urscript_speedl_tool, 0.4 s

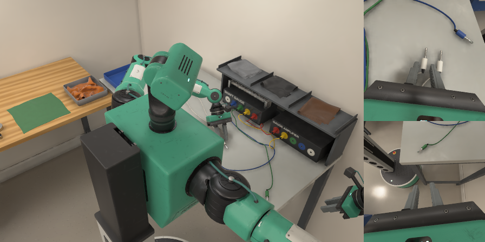R 493 907 639, -45 80 39, 67 1 74, 26. L 193 1028 1104, 20 80 -56, -94 -1 -35, 26. Base. Camera 1891, 0 64 77, 100 0 0

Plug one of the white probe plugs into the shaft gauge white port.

speedl(in_tool([0.000, 0.000, 0.000, 0.00, 0.00, 0.00]), a=5) # right
rq_move(196) # right
speedl(in_tool([0.000, -0.001, 0.017, 0.00, 0.00, 0.00]), a=5) # left
rq_move(196) # left
set_base([0.000, 0.000, 0.000])
